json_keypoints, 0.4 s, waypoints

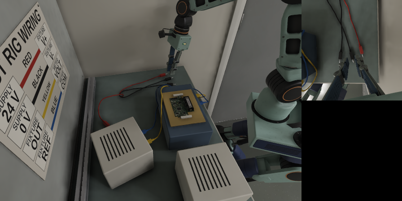R 493 -67 913, 16 14 -98, 65 -76 -1, 22. Base. Camera 344 666 1447, 24 -66 -71, -95 -30 -4
{"arm": {"points": [474.1, -83.3, 1030.0, 479.5, -50.5, 912.8, 506.6, -82.6, 912.6]}, "base": [0.0, 0.0, 0.000]}

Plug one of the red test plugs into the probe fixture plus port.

{"arm": {"points": [480.1, -79.2, 991.2, 485.3, -46.6, 874.0, 512.9, -78.3, 873.9]}}
